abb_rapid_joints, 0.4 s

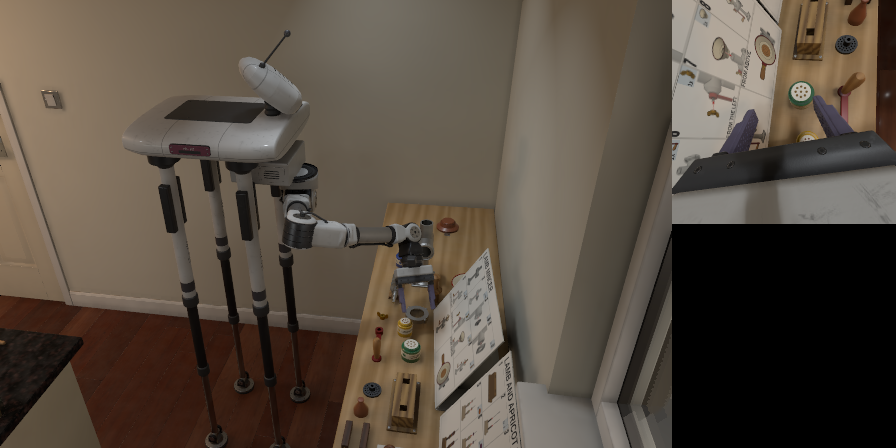R joints 79 105 -101 122 -122 90 116, 677 -278 141, 23 -62 -75, -94 -35 0, 78. Torso joints 663. Base. Camera 760 -1635 1235, -20 84 -51, 98 22 -3
MoveAbsJ [79.2,104.6,-101.0,122.3,-121.9,90.1,116.1], vmax, fine, tool0;
g_MoveTo 77.7;
Set_torso [663.5];
Set_base [0.0,0.0,0.0];

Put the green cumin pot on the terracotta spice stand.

MoveAbsJ [82.7,101.6,-104.0,118.7,-123.2,87.5,116.0], vmax, fine, tool0;
Set_base [-0.1,0.1,0.0];
